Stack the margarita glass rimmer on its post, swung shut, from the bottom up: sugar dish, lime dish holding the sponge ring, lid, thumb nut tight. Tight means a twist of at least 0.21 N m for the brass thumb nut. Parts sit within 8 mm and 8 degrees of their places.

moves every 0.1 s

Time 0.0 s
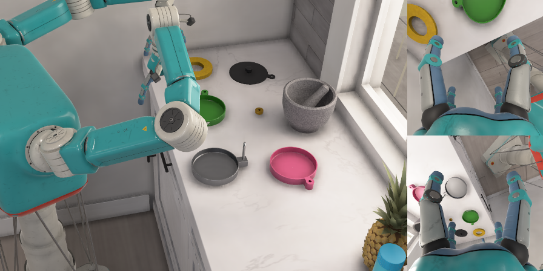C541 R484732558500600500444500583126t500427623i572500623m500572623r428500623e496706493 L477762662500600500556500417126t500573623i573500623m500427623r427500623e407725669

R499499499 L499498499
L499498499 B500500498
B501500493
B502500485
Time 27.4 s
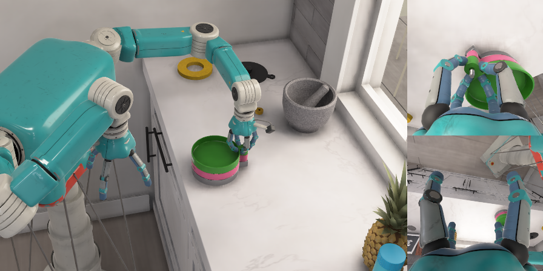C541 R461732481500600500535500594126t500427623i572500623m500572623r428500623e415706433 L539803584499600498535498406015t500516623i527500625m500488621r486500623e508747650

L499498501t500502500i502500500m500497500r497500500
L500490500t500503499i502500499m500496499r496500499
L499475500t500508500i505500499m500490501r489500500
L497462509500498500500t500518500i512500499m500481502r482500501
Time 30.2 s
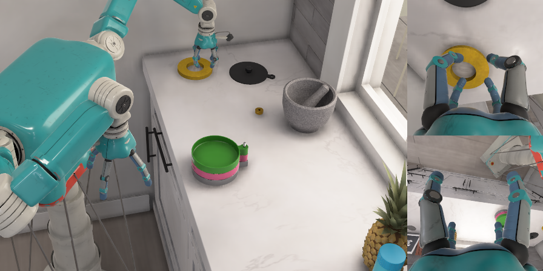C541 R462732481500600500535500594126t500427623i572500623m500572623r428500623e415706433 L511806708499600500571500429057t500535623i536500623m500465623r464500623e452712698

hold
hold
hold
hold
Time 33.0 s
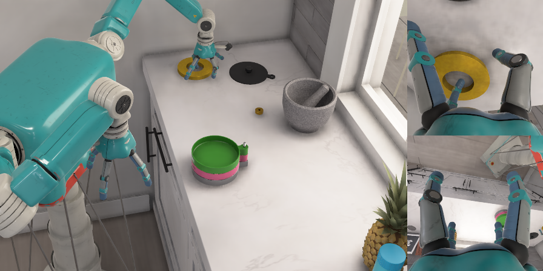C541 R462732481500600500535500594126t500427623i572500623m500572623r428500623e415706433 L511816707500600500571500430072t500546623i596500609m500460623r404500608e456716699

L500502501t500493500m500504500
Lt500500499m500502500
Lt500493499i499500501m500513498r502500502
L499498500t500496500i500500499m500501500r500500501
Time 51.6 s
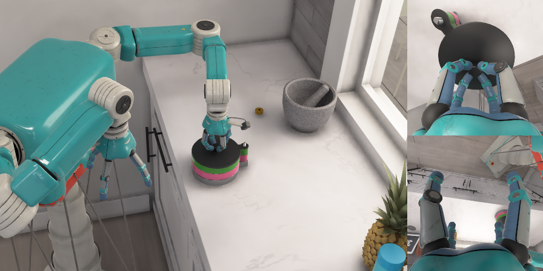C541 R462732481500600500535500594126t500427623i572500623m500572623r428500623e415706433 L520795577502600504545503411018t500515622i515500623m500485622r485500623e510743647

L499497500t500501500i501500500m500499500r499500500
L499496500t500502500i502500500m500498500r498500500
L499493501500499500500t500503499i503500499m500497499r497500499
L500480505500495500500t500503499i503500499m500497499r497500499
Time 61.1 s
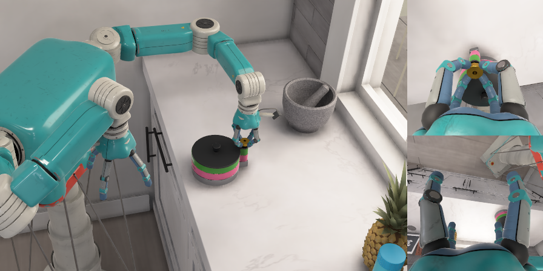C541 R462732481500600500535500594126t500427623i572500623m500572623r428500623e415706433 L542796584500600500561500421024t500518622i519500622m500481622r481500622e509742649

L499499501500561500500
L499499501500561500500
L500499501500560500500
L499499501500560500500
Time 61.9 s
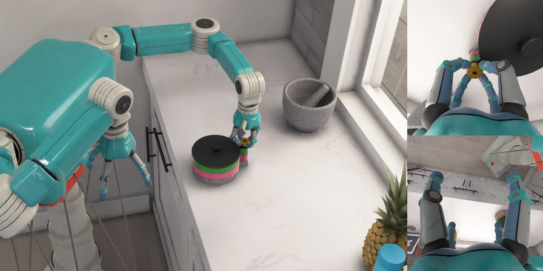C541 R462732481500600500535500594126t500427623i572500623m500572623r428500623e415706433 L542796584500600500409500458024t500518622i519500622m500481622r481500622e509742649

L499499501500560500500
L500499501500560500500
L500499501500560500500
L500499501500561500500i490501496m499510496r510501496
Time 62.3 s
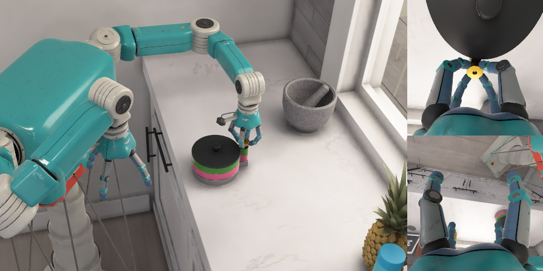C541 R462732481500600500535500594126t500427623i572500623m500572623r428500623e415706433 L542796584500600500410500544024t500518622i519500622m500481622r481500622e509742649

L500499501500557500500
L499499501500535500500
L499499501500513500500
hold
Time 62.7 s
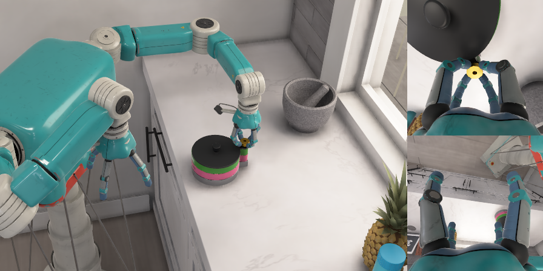C541 R462732481500600500535500594126t500427623i572500623m500572623r428500623e415706433 L542796584500600500446500584024t500518622i519500622m500480622r481500622e509742649

hold
L499499501500497500500t500495498i492501497m499508497r508501497
L499499501500490500500t500498499i497500499m500503499r503500499
L499499501500471500500t500501500i501500500m500499500r499500500
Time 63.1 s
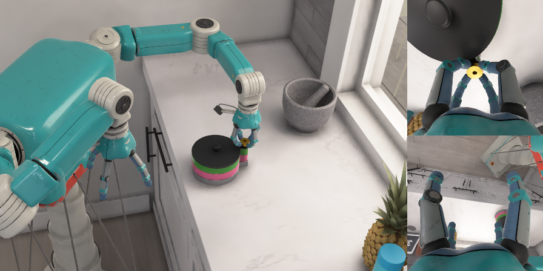C541 R462732481500600500535500594126t500427623i572500623m500572623r428500623e415706433 L542796584500600500441500581025t500518622i519500622m500480622r481500622e509742649

L500499501500451500500t500502500i502500500m500498500r498500500
L500499500500441500500t500503500i503500500m500497500r497500500e500496500
L500498500500439500500t500503500i503500500m500497500r497500500
L500497500500440500500m500499500
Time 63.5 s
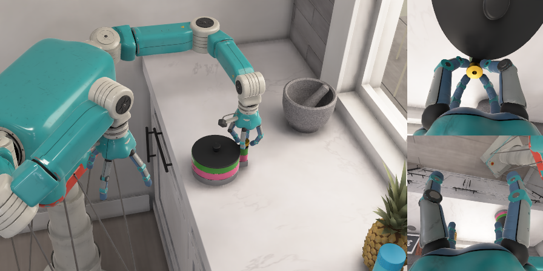C541 R462732481499600500535500594126t500427623i572500623m500572623r428500623e415706433 L542796584500600500401500515031t500522622i523500623m500477623r478500622e509741649

L499497500500440500500t500503500i502500500m500499500r497500500
L498498500500440500500m500499500
L499498500500439500500t500502501m500498501
L499498500500439500500i501500501r498500501
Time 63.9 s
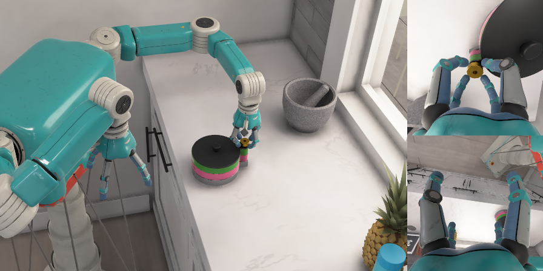C541 R462732481500600500535500594126t500427623i572500623m500572623r428500623e415706433 L542796584500600500427500432036t500524622i524500623m500476623r476500622e509741649

L499498500500440500500t500501501
L499498500500440500500i501500500
L499498500500440500500
L499498500500440500500
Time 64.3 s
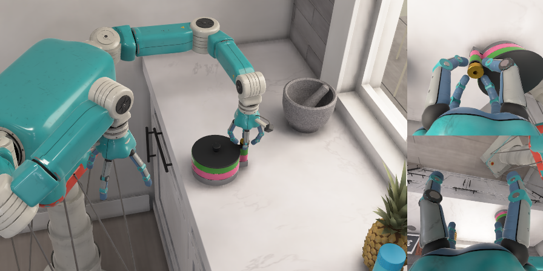C541 R462732481500600500535500594126t500427623i572500623m500572623r428500623e415706433 L542796584500600500507500400038t500525623i525500623m500475623r474500623e509742649

L499498500500439500500
L499498500500439500500
L499498501501440500500
L499498501501440500500
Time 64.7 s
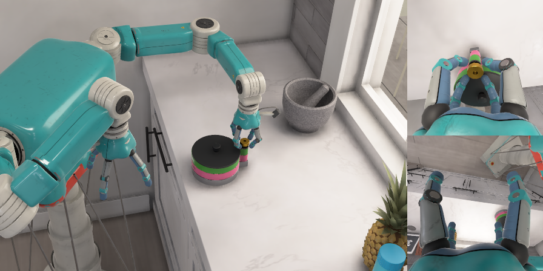C541 R462732481499600500535500594126t500427623i572500623m500572623r428500623e415706433 L542796584499600500582500443038t500525623i526500623m500475623r474500623e509742649

L499498500500440499500
L499498500500439499500
L500498501500439500500
L500498500500440500500
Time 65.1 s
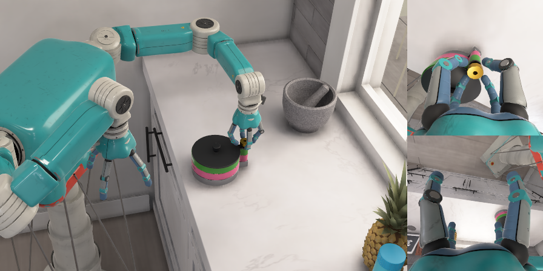C541 R462732481500600500535500594126t500427623i572500623m500572623r428500623e415706433 L542796584500600500596500529038t500525623i526500623m500475623r474500623e509742649

L499498500500440500500
L499498500500440500500
L499498501500440500500
L499498500500439500500
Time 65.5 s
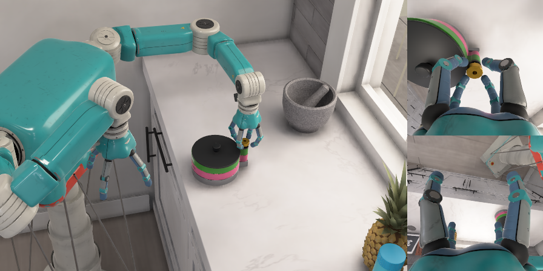C541 R462732481499600500535500594126t500427623i572500623m500572623r428500623e415706433 L542796584500600500537500593038t500525623i526500623m500475623r474500623e509743649

L499498500500444501500e500496500
L499498500500465501500
L500498501500487500500
hold
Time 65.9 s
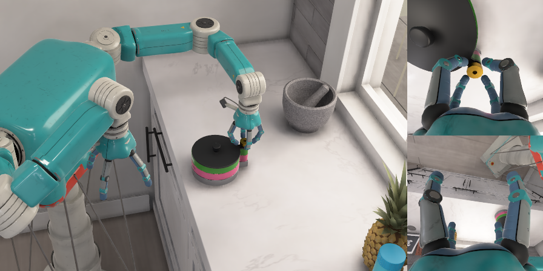C541 R462732481499600500535500594126t500427623i572500623m500572623r428500623e416707433 L542796584500600500484500599038t500525623i526500623m500475623r474500623e509742649

hold
L499498500500501500500t500495500i496500501m500505500r505500500
L499498500500503500500t500487500i489500501m500513500r513500500
L499498500500504500500i488500500
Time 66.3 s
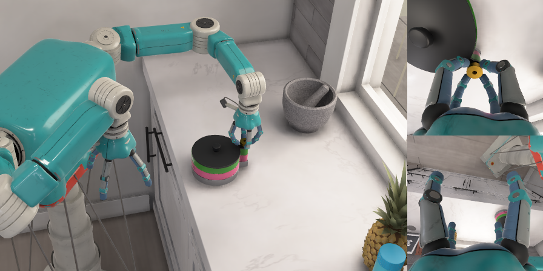C541 R462732481500600500535500594126t500427623i572500623m500572623r428500623e416707433 L542796584500600500487500599026t500519624i521500624m500480624r480500624e509742649

L499498500500507500500t500497499i496500498m500505498r504500498
L499499500500527500500t500495496i493500495m500509494r506500495
L499499500500548500500t500492494i488500493m500514492r511500493
L499498501500558500500t500491495r512500494
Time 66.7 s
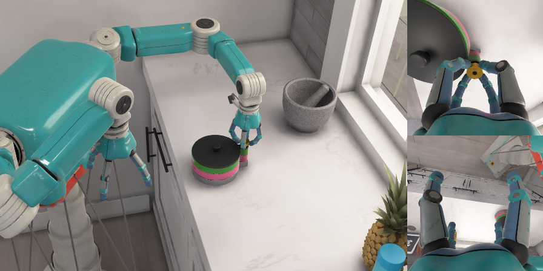C541 R462732481499600500535500594126t500427623i572500623m500572623r428500623e416707433 L542796584499600500535500594024t500518623i519500623m500481623r482500622e509742649

L499497501499560500500r511500495
L499497501499561500500
L499497501500561499500
L499497501500560499500
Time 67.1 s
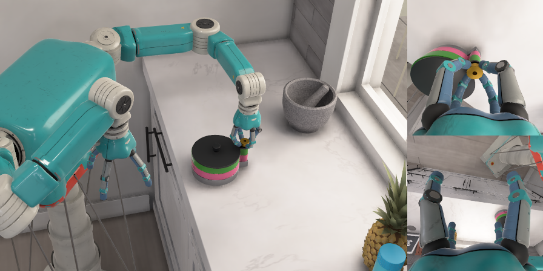C541 R462732481499600500535500594126t500427623i572500623m500572623r428500623e416707433 L542796584500600500595500531024t500518623i519500623m500481623r482500622e509742649

L499497501500560500500
L499497501500561500500
L499497501500560500500
L499497501500560500500
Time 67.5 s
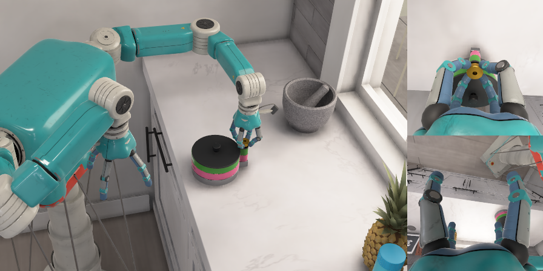C541 R462732481499600500535500594126t500427623i572500623m500572623r428500623e416707433 L542796584499600500584501446024t500518623i519500623m500481623r482500622e509742649

L499497501499560500500
L499497501499561500500
L500497501500561499500
L500497501500561499500
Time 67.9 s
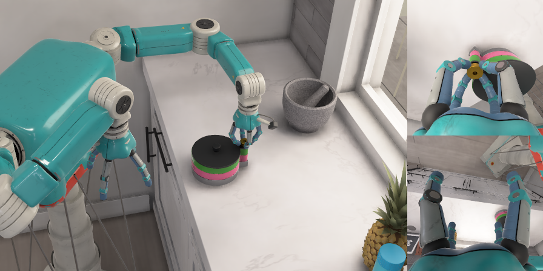C541 R462732481500600500535500594126t500427623i572500623m500572623r428500623e416707433 L542796584500600500509500400024t500518623i519500623m500481623r482500622e509742649

L500497501500560500500
L500497501500560500500
L500497501500560500500
L500497501499560500500
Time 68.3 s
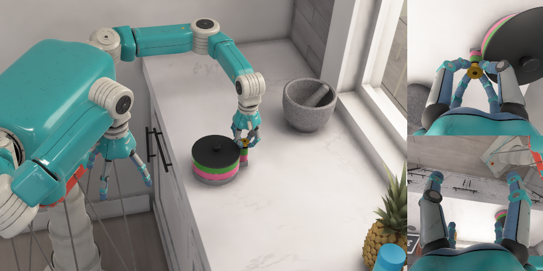C541 R462732481500600500535500594126t500427623i572500623m500572623r428500623e416707433 L542796584500600500428500430024t500518623i519500623m500481623r482500622e509742649

L500497501499561500500
L500497501500561500500
L500497500500561500500
L500497500500560500500e500496499
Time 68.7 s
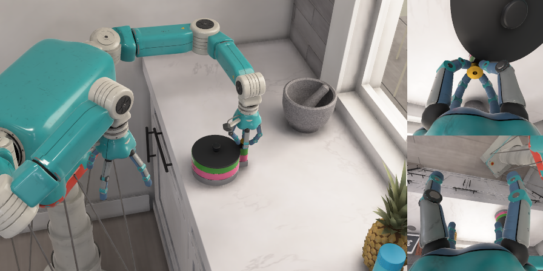C541 R462732481499600500535500594126t500427623i572500623m500572623r428500623e416707433 L542796584499600500401499513024t500518623i519500623m500481623r482500622e509743649

L499497501500560500500
L499497500500560499500
L499497500500556500500r510501496
L499497500500536500500
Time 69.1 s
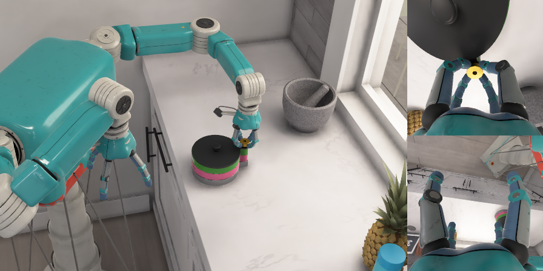C541 R462732481499600500535500594126t500427623i572500623m500572623r428500623e415706433 L542796584500600500442500581024t500518623i519500623m500481623r482500622e509742649

L499497500500514500500
hold
Li490501496r510501496
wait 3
L499496500
hold
hold
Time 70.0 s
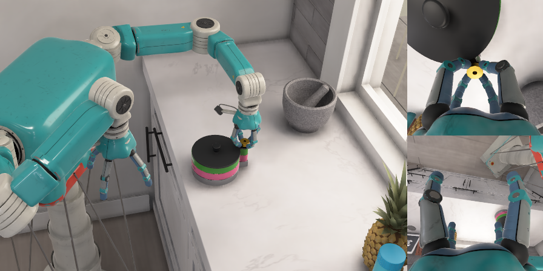C541 R462732481499600500535500594126t500427623i572500623m500572623r428500623e415706433 L542796584500600500446500584024t500518623i519500623m500481623r482500623e509742649

L499496500500497500500t500493497i492501497m499510495r507501497
L499496500500491500500t500498499i497500499m500503499r503500499
L499496500500471500500t500501500i501500500m500499500r499500500
L499496500500451500500t500502500i502500500m500498500r498500500
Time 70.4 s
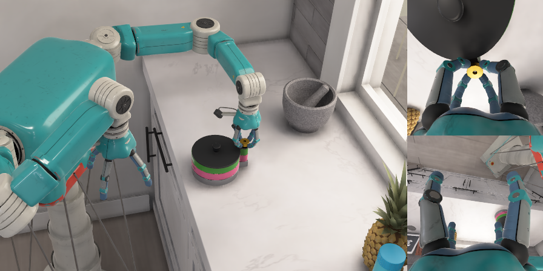C541 R462732481499600500535500594126t500427623i572500623m500572623r428500623e415706433 L542796584500600500424500565027t500520623i521500623m500480623r480500623e509742648

L499497500500442500500t500503500i503500500m500497500r497500500
L499498500500440500500t500504500i504500500m500496500r496500500
L498499500500440500500t500504500i504500500m500495500r495500500
L499499501500439500500r496500500
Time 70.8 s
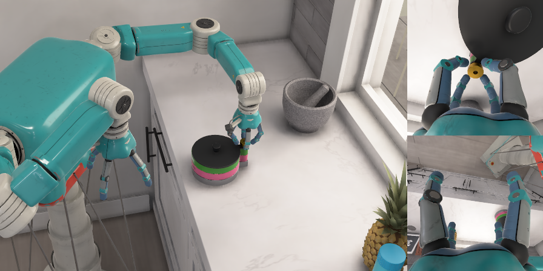C541 R462732481499600500535500594126t500427623i572500623m500572623r428500623e415706433 L542796583500600500402499482036t500525623i524500623m500476623r476500623e509742648

L499499501500440500500
L499499501501440500500m500499500
L499498500501439500500
L499498500500439500500
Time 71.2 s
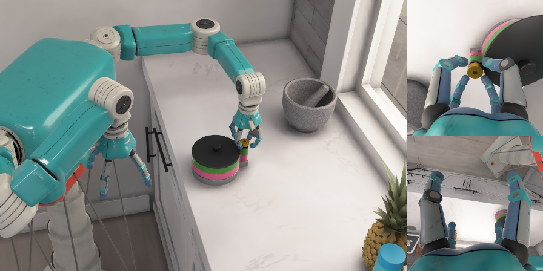C541 R462732481499600500535500594126t500427623i572500623m500572623r428500623e415706433 L542796583500600500453500412038t500526623i525500623m500474623r474500623e509742648

L499498500500440499500e500496501
L499498501500440500500
L499497501500439500500
L499498500500439500500
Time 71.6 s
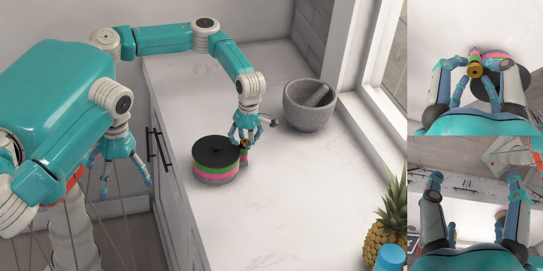C541 R462732481499600500535500594126t500427623i572500623m500572623r428500623e415706433 L542796584500600500540500408038t500526623i525500623m500474623r474500623e509741649

L499499500500440500500
L499498500500440500500
L499498501500439500500
L499498501501439500500
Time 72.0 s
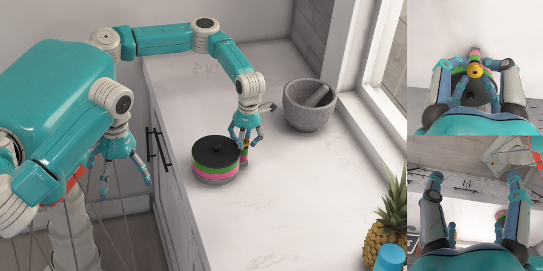C541 R462732481500600500535500594126t500427623i572500623m500572623r428500623e416706433 L542796584500600500597500474038t500526623i525500623m500474623r474500623e509742649

L499498500501440500500
L499498500500440500500
L500498500500440500500
L500498500500440500500
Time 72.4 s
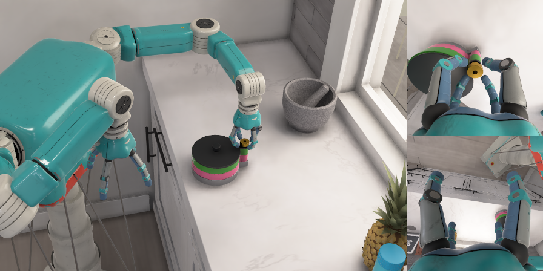C541 R462732481499600500535500594126t500427623i572500623m500572623r428500623e416706433 L542796584500600500581500559038t500526623i525500623m500474623r474500623e509742649

L499498500500440500500
L499498500500439500500
L499498501500439500500
L499498501501444500500
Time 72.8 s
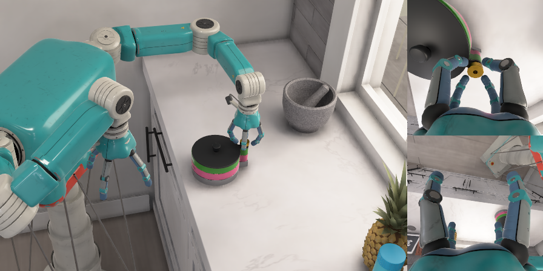C541 R462732481499600500535500594126t500427623i572500623m500572623r428500623e415706433 L542796584500600500505500600038t500526623i525500623m500474623r474500623e509742649

L499498501501465500500
L499498500500487500500
hold
hold
hold
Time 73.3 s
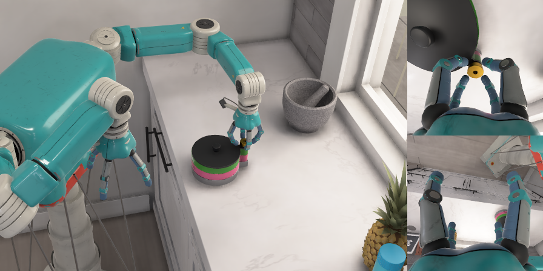C541 R462732481500600500535500594126t500427623i572500623m500572623r428500623e415706433 L542796584500600500484500599038t500526623i525500623m500474623r474500623e509742649

hold
hold
L500499500
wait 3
L499498501500501500500t500491500i491500500m500509500r509500500
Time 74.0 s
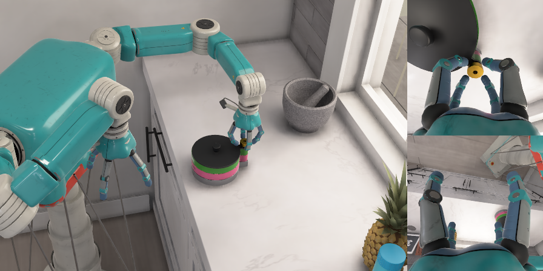C541 R462732481499600500535500594126t500427623i572500623m500572623r428500623e415706433 L542796583500600500484500599038t500525623i525500623m500474623r474500623e509742648

L499498501500503500500t500487500i488500500m500513500r512500500
L499498501500504500500i488500500m500512500r512500500
L499498500500507500500t500498498i496500498m500504498r504500498
L499499500500527500500t500495495i491500494m500509494r508500495
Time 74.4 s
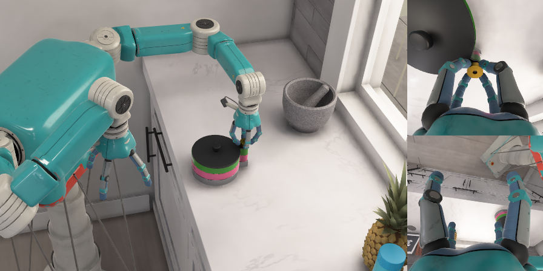C541 R462732481500600500535500594126t500427623i572500623m500572623r428500623e415706433 L542796584500600500495500600025t500519624i519500624m500481624r481500624e509742649

L499499500500548500500t500491494i487500492m500513492r512500492
L499498500499558500500i488500493m500512493
L499497500499560500500t500492496m500511494r510500494
L499497500500561499500i489500495r510500495
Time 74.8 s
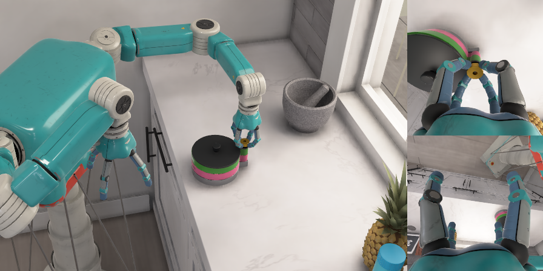C541 R462732481499600500535500594126t500427623i572500623m500572623r428500623e415706433 L542796584499600500572501569024t500518623i519500622m500481623r482500622e509743649

L499497500500561499500m500511495
L499497500500560500500
L499497500500560500500
L499497500499561500500
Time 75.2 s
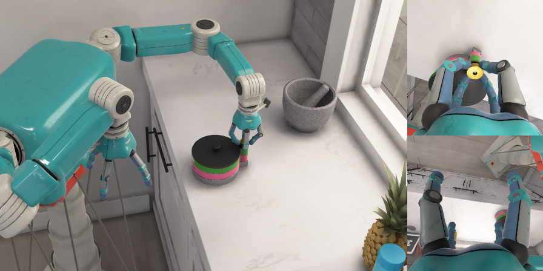C541 R462732481499600500535500594126t500427623i572500623m500572623r428500623e415706433 L542796584500600500599500487024t500518622i519500622m500481622r482500622e509743648

L499497500499561500500
L499497500500560500500
L499497500500560500500
L499497500500561500500e500495500
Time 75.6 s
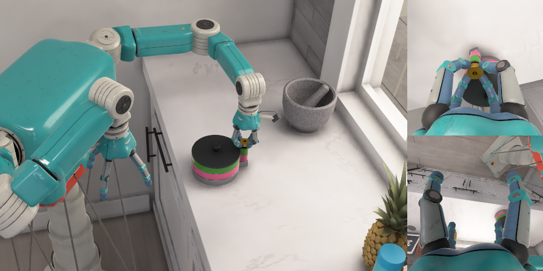C541 R462732481499600500535500594126t500427623i572500623m500572623r428500623e415706433 L542797584500600500552500414024t500518622i519500622m500481623r482500622e509743648

L499497500499561500500
L499497500499560500500
L499497500500560500500
L499497500500560500500
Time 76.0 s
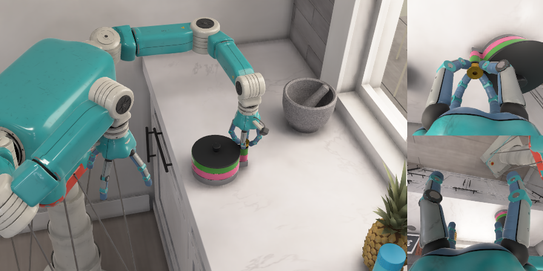C541 R462732481499600500535500594126t500427623i572500623m500572623r428500623e416706433 L542797584500600500465500406024t500518622i519500622m500481623r482500622e509742649

L499497500500560500500
L499497500499561500500
L499497500499561500500
L499497500500560500500
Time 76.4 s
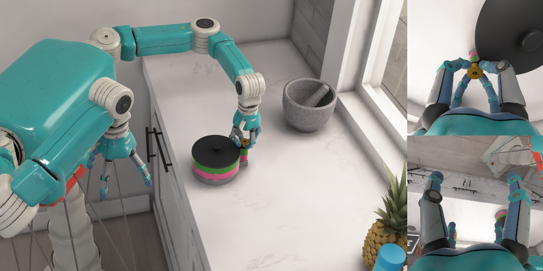C541 R462732481499600500535500594126t500427623i572500623m500572623r428500623e415706433 L542797584500600499405500468024t500518622i519500622m500481623r482500622e509742649

L499497500500560500500
L499497500500561500500
L499497500500561500500
L499497500500561500500
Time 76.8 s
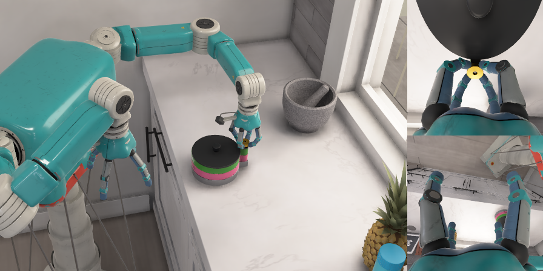C541 R462732481499600500535500594126t500427623i572500623m500572623r428500623e415706433 L542797584500600500416500555024t500518622i518500622m500481623r481500622e509742649

L499497500500556500500
L499497500500535500500
L499497500500513500500
Li489501495r510501496
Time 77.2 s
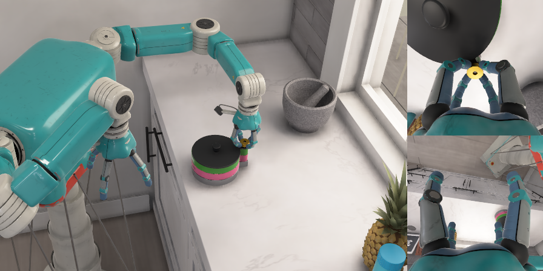C541 R462732481499600500535500594126t500427623i572500623m500572623r428500623e415706433 L542797584500600500446500584024t500518622i519500622m500481623r482500622e509742649

hold
Li489501495r510501496
Li489501495r510501496
Li489501495r510501496
L499496500i489501495r510501496
Li489501495r510501496
Li489501495r510501496
Li489502495r510502496
Li489502495r510502496
L499496500500499499500t500496499i494501498m500506498r505501498
L499496500500496499500t500499500i499500500m500501500r501500500
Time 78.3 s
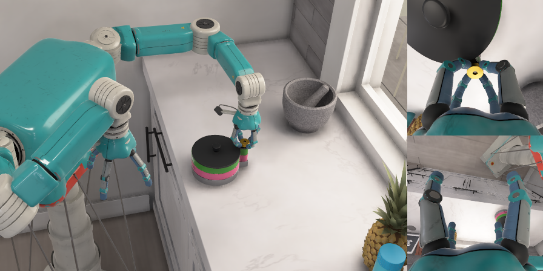C541 R462732481499600500535500594126t500427623i572500623m500572623r428500623e415706433 L542796584500600500445500584025t500519623i519500623m500481623r481500623e509742649

L499496500500482500500t500501500i501500500m500499500r499500500
L499497500500460500500t500502500i503500500m500497500r497500500
L499498500500445500500t500504499i504500499m500496499r496500499
L499498500500441500500
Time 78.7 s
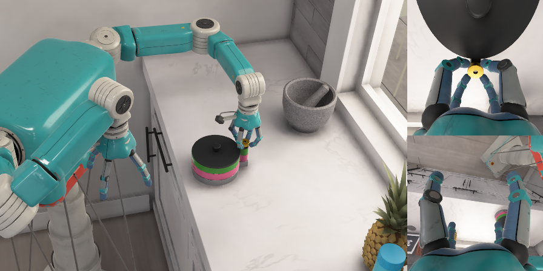C541 R462732481500600500535500594126t500427623i572500623m500572623r428500623e415706433 L542796583500600500407500537031t500522623i522500623m500478623r478500623e509742649

L500499501500440500500r497500500
L500499501500439500500t500502500i502500500m500498500
L499499501500439500500i502500501m500498501e500498500
L499498500500440500500
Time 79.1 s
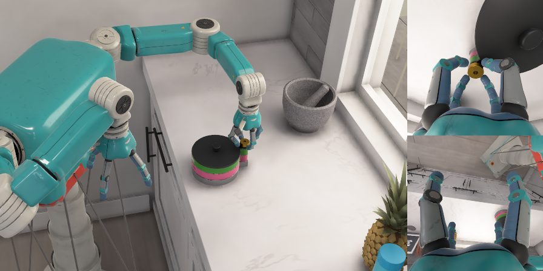C541 R462732481500600500535500594126t500427623i572500623m500572623r428500623e415706433 L542796584500600500413500450036t500525622i525500623m500475623r476500623e509742648

L499498500500440500500t500501501
L499498501500440500500m500499500r499500500
L499498501500440500500
L499498501500440500500
